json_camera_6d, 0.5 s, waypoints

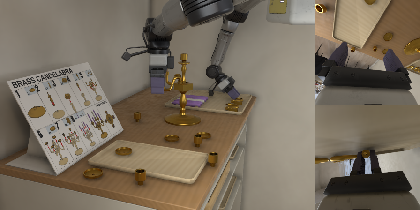R 412 -50 1836, 65 76 -7, 37 -24 90, 17. L 3 -60 1094, -1 97 26, 6 -26 96, 94. Base. Camera 1321, 1 -97 -26
{"right": {"position": [0.412, -0.050, 1.836], "rotation": [-0.664, 0.608, 0.436, 0.369, -0.240, 0.898], "gripper": 0.017}, "left": {"position": [0.003, -0.060, 1.094], "rotation": [-0.998, -0.022, 0.060, 0.064, -0.260, 0.963], "gripper": 0.094}, "base": [0.000, 0.000, 0.000]}

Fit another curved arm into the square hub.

{"right": {"position": [0.387, -0.175, 1.765], "rotation": [-0.751, 0.657, -0.059, -0.061, 0.020, 0.998], "gripper": 0.000}, "left": {"position": [0.003, -0.060, 1.094], "rotation": [-0.998, -0.022, 0.060, 0.064, -0.261, 0.963], "gripper": 0.094}, "base": [0.000, 0.000, 0.000]}
